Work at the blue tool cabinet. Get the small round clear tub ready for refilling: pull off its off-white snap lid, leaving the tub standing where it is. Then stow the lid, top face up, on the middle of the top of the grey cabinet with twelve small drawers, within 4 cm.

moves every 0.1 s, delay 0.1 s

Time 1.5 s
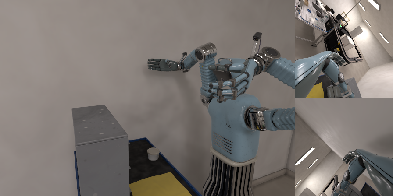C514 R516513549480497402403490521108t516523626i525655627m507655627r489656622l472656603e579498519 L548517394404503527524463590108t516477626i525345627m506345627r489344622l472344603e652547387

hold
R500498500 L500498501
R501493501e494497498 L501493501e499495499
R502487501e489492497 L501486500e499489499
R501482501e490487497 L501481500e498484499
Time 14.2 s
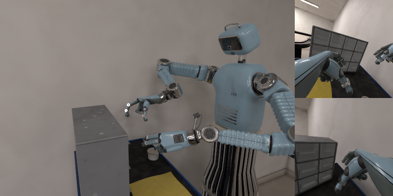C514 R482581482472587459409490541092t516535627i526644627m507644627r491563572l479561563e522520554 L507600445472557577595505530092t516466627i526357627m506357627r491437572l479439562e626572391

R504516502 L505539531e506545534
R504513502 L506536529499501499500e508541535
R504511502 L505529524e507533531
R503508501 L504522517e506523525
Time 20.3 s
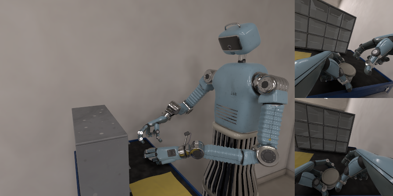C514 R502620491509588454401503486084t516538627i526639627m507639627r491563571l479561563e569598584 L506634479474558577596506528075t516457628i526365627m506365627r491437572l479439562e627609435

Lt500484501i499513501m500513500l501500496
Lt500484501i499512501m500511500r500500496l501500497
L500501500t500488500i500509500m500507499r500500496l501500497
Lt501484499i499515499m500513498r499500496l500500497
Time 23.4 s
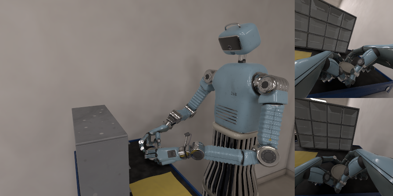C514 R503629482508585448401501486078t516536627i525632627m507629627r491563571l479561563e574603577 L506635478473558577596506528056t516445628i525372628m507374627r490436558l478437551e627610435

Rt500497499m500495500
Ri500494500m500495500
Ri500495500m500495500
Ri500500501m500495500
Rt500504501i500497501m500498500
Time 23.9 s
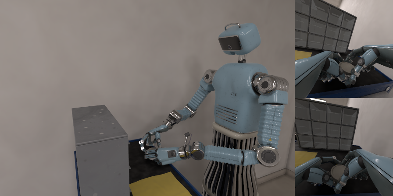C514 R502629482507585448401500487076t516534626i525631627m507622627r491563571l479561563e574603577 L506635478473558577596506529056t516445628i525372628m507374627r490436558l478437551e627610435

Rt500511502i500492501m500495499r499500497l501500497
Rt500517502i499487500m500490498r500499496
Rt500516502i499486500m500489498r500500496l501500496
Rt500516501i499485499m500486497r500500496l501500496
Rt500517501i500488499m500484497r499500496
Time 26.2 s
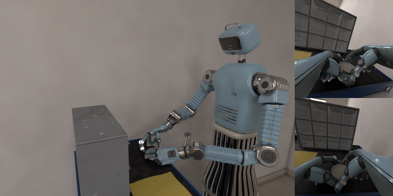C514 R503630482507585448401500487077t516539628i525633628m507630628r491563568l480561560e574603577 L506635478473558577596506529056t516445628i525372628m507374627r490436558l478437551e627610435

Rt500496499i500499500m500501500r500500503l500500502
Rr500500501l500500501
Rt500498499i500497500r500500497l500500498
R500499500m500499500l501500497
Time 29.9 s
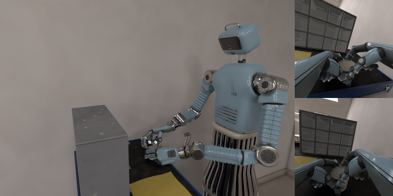C514 R503626482491584446403481487062t517544628i526622627m507624628r490564564l479562557e582606577 L506635479474558577596506528055t516444629i527372628m506374628r490436557l478437551e627610435

Rt500510501i500495500m500489499r500500498l501500499
R499497501498500499500l501500498
R499494501497500499500t500510501i499494500r500501497
R500491501496500499500t500511501m500489498l500500498
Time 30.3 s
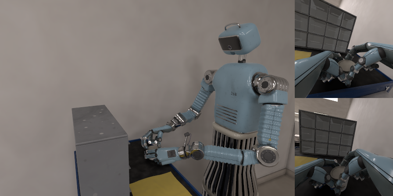C514 R503626482492583445403482487061t517545628i526622627m507623628r490563563l479562555e582606577 L506635479474558577596506528055t516444629i527372628m506374628r490436557l478437551e627610435

R500490501495500499500r499501497l500501497
R500489501495500499500t499510500r499501497
R500490500496500499500
R500494500497500499500t500509500
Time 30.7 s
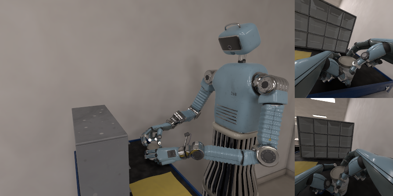C514 R503621482493579440402483488061t517546628i526622627m506623628r490564559l478563552e582606579 L506635479474558577596506528055t516444629i527372628m506374628r490436557l478437551e627610435

Ri500495500l500500499
hold
Rt500509501
R500498499r500500499 Lt502488499i498513499m500511499
R496489498t500508501m500490499 L500501500t501491499i498511499m500509499
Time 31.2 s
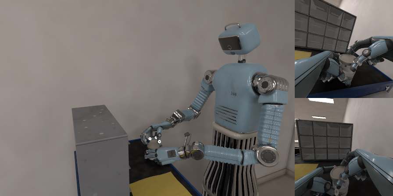C514 R503620482494578438402483488061t516545628i526622628m507623628r490564558l478563551e582605579 L506635479474558577596506528055t516444629i527372628m506374628r490436557l478437551e627610435

R491477495m500490498e480494498 Lt501494500i499508500m500506500e501501504
R487469493i499496499r500501500e471491495 Lt500497500i500503500m500502500
R484463491m500491498e467491490 Lt499500500i501499500m500499500
R483459488e465489486 Lt499502500i501497500m500497500
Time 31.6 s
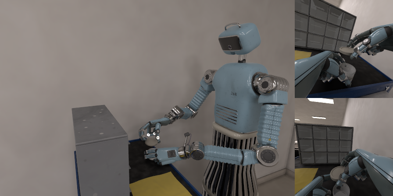C514 R500611480494578438402483489061t516545628i526622627m507623628r490564558l478563551e575603578 L506635479474558577596506528057t517446629i527371628m506374628r490436557l478437551e627610436

R482456487t500508500e462486482 Lt499504500i500496500m500496500
R482456485501501499500e462484479 L500500500t500520498i499484499m500483499r500500504l501501505
R482457484e462482476 L501499500t500524497i499484499m500484499r500501505
R481457482 L502498501t500526496i499493499m501490499r500501509l502501510
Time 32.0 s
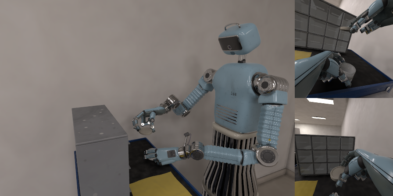C514 R492593474494578438402484489061t516545628i525622627m507623628r490565558l478563551e559598570 L505635478474558577596506529068t516448629i527363628m506365628r491436558l478438552e627610436

R482457482500500500500 L505498502t500525495i499501500m501499500r500501505l500500505
R482457481500500500500 L507498503500501499500t500525493i499503500l500500502
R482459480500501500500 L508498504t500525492r500500503l501500502
R480461478500501499500 Lt500517494l502501503
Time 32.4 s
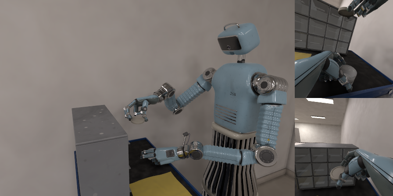C514 R482575466495579438402486489061t516545628i525622627m507623628r490565558l478563551e544588558 L504634478473559576596506529092t516464627i526356627m507356627r491437566l478439560e626610436

R476464475 L501497500t500498500l501500502
R471467473500501499500e477467470 L498499499t500491502r500500503l501500501
R471470472 L499498498t500491502
R470474471500501500500 L502494493t500495499
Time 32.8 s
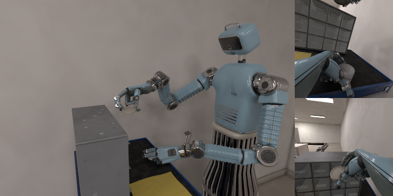C514 R472559455497579439401488490061t516545628i525622627m507623628r490565558l478563551e533575544 L506634479474559577596505528098t517471628i525356627m507356628r491437570l479439562e627610437

R468479470500501500500 L505490486
R465485469500501499500 L506485480t500498498
R464493469 L507481476
R465502472500501500500 L507478474
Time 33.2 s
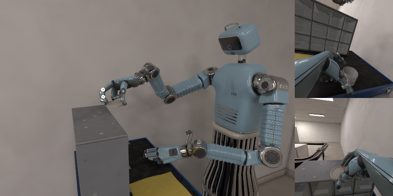C514 R458549442498580439401490490061t516545628i525622627m507623628r490565558l478563551e528560529 L508630473474559577596506528094t517467627i525356627m507356628r491437571l480439563e629609431

R467511476500502501500 L508476474
R474517482 L507475476
R481519488 L506476478t499502501i500494500m500494500
R487518494 L505479483t499511500i500490500m500488499
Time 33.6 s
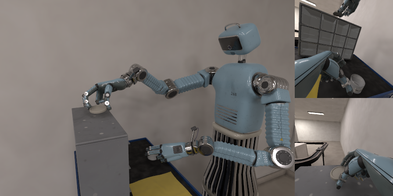C514 R445553431499580440401491491061t516545628i525622627m507623628r490565558l478563551e528549516 L511620462474559577596505529093t517466627i525356627m507356628r491437571l480439563e632604420

R492514497 L504484488t500510500i500490500m500490500
R496509500 L502491493t500510499
L501497498t500505499
hold
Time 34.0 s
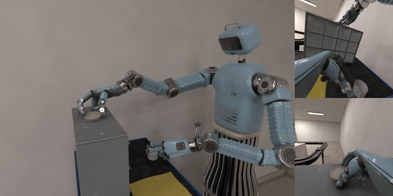C514 R441558429498580440401490491061t516545628i525622627m507623628r490565558l478563551e530548513 L512613456474559577596505528108t516476627i526345627m507345627r491437571l480439563e633600414

hold
Lt500499500
hold
Rt500507501i500497500m500492499
Rt500503500i500499500m500496499
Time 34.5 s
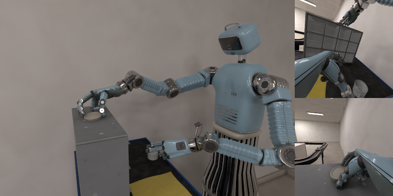C514 R441559429497580439401490492061t516545628i525622627m507623628r490565558l478563551e530549513 L512613456474559577596506528108t516477627i525345627m507345628r491437571l480439563e633600414

Rt500499500i500501500m500501500
Rt500497500i500503500m500503500
R500500500t500495500i500505500m500504500
Rt500488499i500518500m500517500r500500502l500500502
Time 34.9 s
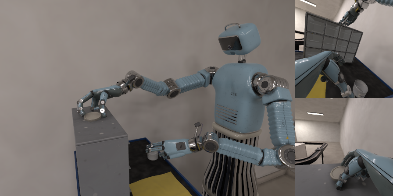C514 R441559429497580439401490492066t516543628i526624627m507626628r490565558l478563551e530549513 L512613456474559577596505528108t516477627i525345627m507345628r491437571l480439563e633600414

R501500500t500479498i500523500m500528499r500500505l501498507
Rt500475495i500523500m500523499r500499505l501499504
Rt500480495i500514500m500512499r500498509l502499506
Rt499487496r500500505l501501503
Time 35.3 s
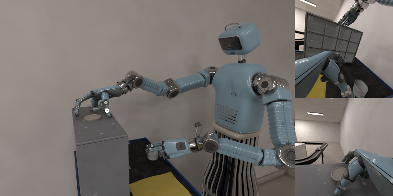C514 R441559429497580439401490492108t517519625i526652628m507654627r491564563l478561556e530549513 L512613456474559577596505528108t516477627i525345627m507345628r491437571l480439563e633600414

Rt499499500r500501504l501500502
Rt500505502r500500503l501500502
Rt500505502r500500503
Rt500505501l501500502
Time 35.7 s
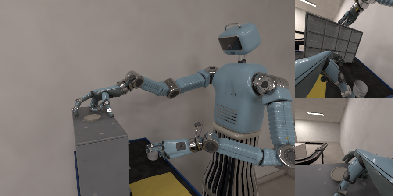C514 R441559429497579439401490492108t517518625i526655628m507655627r491563569l479561560e530549513 L513613456474559577596506528108t516477627i525345627m507345628r491437571l480439563e633600414

Rt499503500r500500502
Rt499503500l501500501
hold
Rt498499499
Rt498498499
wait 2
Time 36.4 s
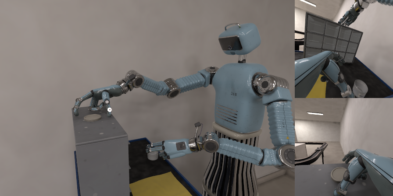C514 R441558429498579439401491492108t517525626i526655628m507655627r491563572l480561562e530548513 L513613456474559577596506528108t516477627i525345627m507345628r491437571l480439563e633600414

Rt498496499
hold
R500498502t498495499
R501491504
R503483508t499497500
R506478513t501500500
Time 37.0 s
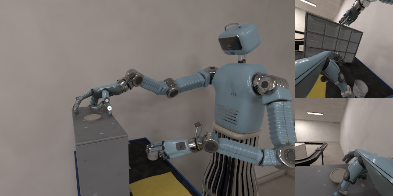C514 R441556430497580439401490492108t515522626i526655628m507655627r491563572l480561562e529548513 L512613456474559577596505528108t516477627i525345627m507345628r491437571l480439563e633600414

R509477518t501501500
R511476522e492501522
R513477524
R513480524
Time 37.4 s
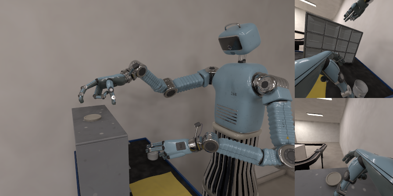C514 R445546438496579439401490492108t516523626i526655628m507655627r491563572l480561562e527549521 L512613456474559577596506528108t516477627i525345627m507345628r491437571l480439563e633600414

R512484521
R510487517
R506492511
hold
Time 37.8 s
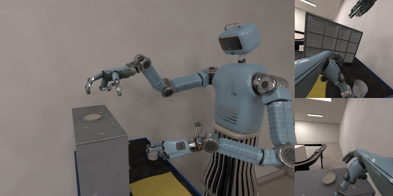C514 R449539447496579439401490492108t516523626i526655628m507655627r491563572l480561562e525550529 L512613456474559577596505528108t516477627i525345627m507345628r491437571l480439563e633600414

hold
hold
R501499500
hold
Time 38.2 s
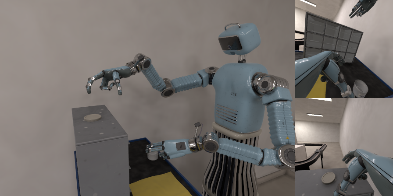C514 R450539447497580439401490492108t516523626i526655628m507655627r491563572l480561562e525550529 L512613456474559577596505528108t516477627i525345627m507345628r491437571l480439563e634600414

hold
hold
hold
hold
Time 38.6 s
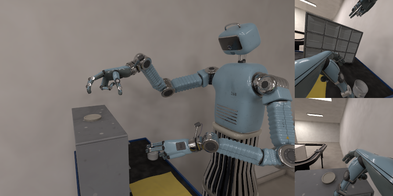C514 R450539447497580439401490492108t516523626i526655628m507655627r491563572l480561562e525550529 L512613456474559577596505528108t516477627i525345627m507345628r491437571l480439563e633600414

hold
hold
hold
hold
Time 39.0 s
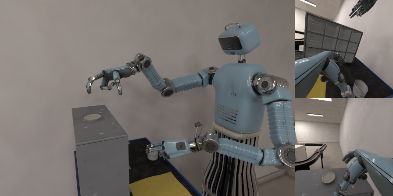C514 R450539447497580439401490492108t516523626i526655628m507655627r491563572l480561562e525550529 L512613456474559577596506528108t516477627i525345627m507345628r491437571l480439563e633600414

done
